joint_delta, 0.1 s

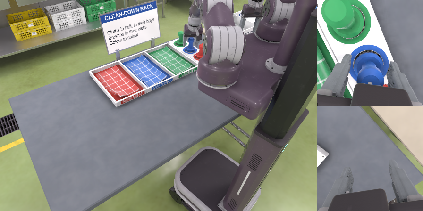R joints 47 5 36 119 0 19 -3, 245 -386 193, 0 0 -100, -69 -73 0, 62. L joints -45 76 5 50 -1 31 3, 494 -244 69, 22 -20 -95, -68 -73 0, 62. Torso joints 783. Base. Camera -235 752 758, 50 -51 -70, -71 -71 1

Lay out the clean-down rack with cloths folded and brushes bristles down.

L500489503509500499501500 B500500500
